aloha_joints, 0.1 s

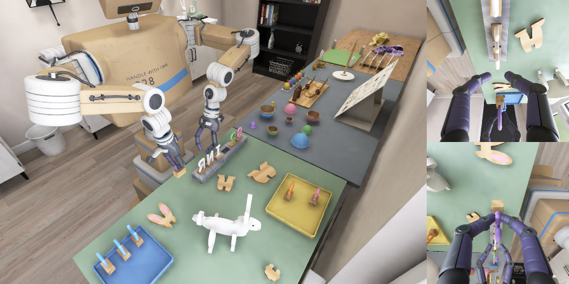R joints 108 28 -115 121 -58 4 2, 324 -161 947, 0 16 -99, -100 0 0, 5, tips 0 -11 146, 0 10 147. L joints 92 7 -104 103 -55 -4 3, 325 -10 916, 0 -35 -94, 100 -1 0, 23, tips 0 20 146, 0 -20 147. Torso joints 541. Base. Camera 784 -500 1547, -48 58 -66, 78 62 -2
[1.607, 0.129, -1.822, 1.793, -0.969, -0.063, 0.057, 0.18, 0.000, 0.020, 0.146, 0.000, -0.020, 0.147, 1.888, 0.488, -2.015, 2.119, -1.016, 0.072, 0.030, 0.04, 0.000, -0.011, 0.146, 0.000, 0.010, 0.147, 0.541, 0.000, 0.000, 0.000]

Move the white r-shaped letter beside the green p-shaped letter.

[1.567, 0.109, -1.849, 1.744, -0.942, -0.080, 0.010, 0.18, 0.000, 0.021, 0.146, 0.000, -0.020, 0.147, 1.888, 0.488, -2.015, 2.119, -1.016, 0.073, 0.030, 0.00, 0.000, -0.006, 0.144, 0.000, 0.003, 0.145, 0.541, 0.000, 0.000, 0.000]
